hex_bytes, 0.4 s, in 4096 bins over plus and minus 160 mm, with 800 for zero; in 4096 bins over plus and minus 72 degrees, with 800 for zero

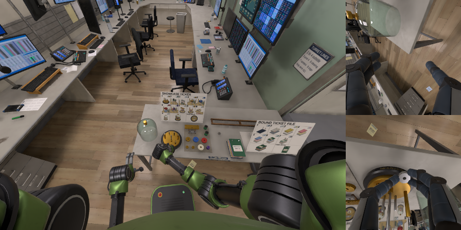R -43 925 321, -13 94 31, -97 -6 -21, 16, tips 0 -16 144, 12 17 146, -12 16 146. L -268 813 198, -13 71 69, 13 70 -70, 98, tips 0 58 145, 12 -57 146, -12 -57 147. Base. Camera 989, 0 81 59, 100 0 0

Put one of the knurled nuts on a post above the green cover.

84637C72282681B777FE280080080080080080080080080080080080080080080037D800800800800800800800800800800800800
